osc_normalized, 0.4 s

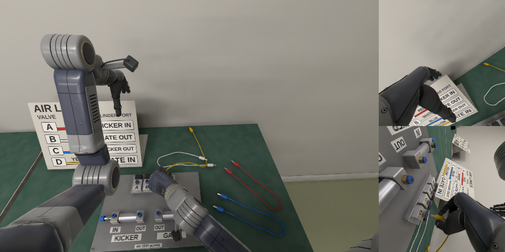R 409 72 98, 76 -14 -64, 22 97 6, 3, tips 15 33 124, 16 57 126, 7 44 67, -10 42 60, -21 41 54. L 560 194 343, 0 0 -100, -100 0 0, 96, tips 15 12 123, 21 -106 124, 4 -106 125, -13 -107 122, -28 -104 102. Base. Camera 113 -3 695, 68 -3 -74, -5 -100 0

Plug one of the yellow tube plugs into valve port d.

[-0.001, -0.006, -0.031, -0.067, -0.124, -0.003, 1.00, 0.000, 0.006, -0.003, 0.000, 0.000, 0.000, 0.000, 0.007, -0.010, -0.006, 0.006, -0.013, -0.001, 0.003, -0.006, 0.000, 0.000, 0.000, 0.000, 0.000, 0.000, -1.00, 0.000, 0.000, 0.000, 0.000, 0.000, 0.000, 0.000, 0.000, 0.000, 0.000, 0.000, 0.000, 0.000, 0.000, 0.000, 0.000, 0.000, 0.000]
